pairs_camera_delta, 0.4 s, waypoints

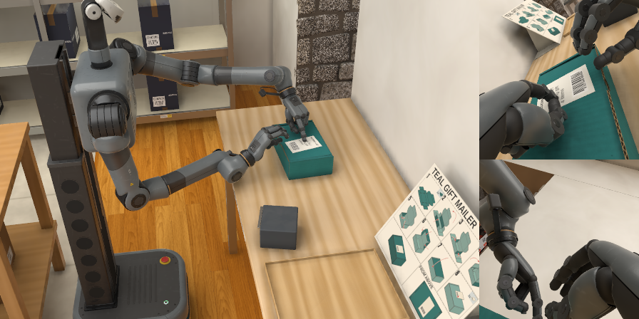R 144 -83 2025, 82 -14 56, 22 -82 -53, 16, tips 17 31 124, 25 63 125, 6 64 124, -14 64 121. L 211 -102 2126, 9 87 49, -55 -37 75, 0, tips 35 -77 94, 30 -114 119, 6 -40 65, -13 -38 59. Base. Camera 2021, -3 -82 -57

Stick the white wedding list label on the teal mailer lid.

R: position x=+4 y=+1 z=+1 rotation rx=+0.1 ry=-0.1 rz=+0.1 grip=-1 thumb thumb_x=+0 thumb_y=+0 thumb_z=+0 index index_x=+0 index_y=+0 index_z=+0 middle middle_x=+0 middle_y=+0 middle_z=+0 ring ring_x=+0 ring_y=+0 ring_z=+0 | L: position x=-1 y=+10 z=+8 rotation rx=+2.4 ry=-0.8 rz=+1.5 thumb thumb_x=+0 thumb_y=+0 thumb_z=+0 index index_x=-2 index_y=+18 index_z=+5 middle middle_x=+0 middle_y=+0 middle_z=+0 ring ring_x=+0 ring_y=+0 ring_z=+0 | base forward=+0 left=+0 turn_left=+0.0
